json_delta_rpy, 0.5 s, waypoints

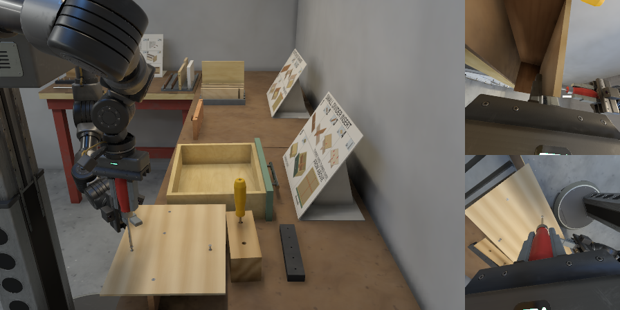R 317 -275 1015, 0 -1 -100, -97 24 0, 27. L 303 -172 887, 68 -73 0, 0 0 100, 5. Base. Camera 560 -995 1469, -1 91 -42, 100 2 0

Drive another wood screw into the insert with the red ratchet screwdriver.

{"right": {"position": {"x": 1.1, "y": -1.2, "z": -3.3}, "rotation": {"roll": 0.6, "pitch": 0.2, "yaw": -59.2}, "grip": 0.00}, "left": {"position": {"x": 0.2, "y": -0.3, "z": -1.1}, "rotation": {"roll": 0.1, "pitch": 0.0, "yaw": 0.0}, "grip": 0.00}, "base": {"forward": -0.2, "left": 0.0, "turn_left": 0.0}}
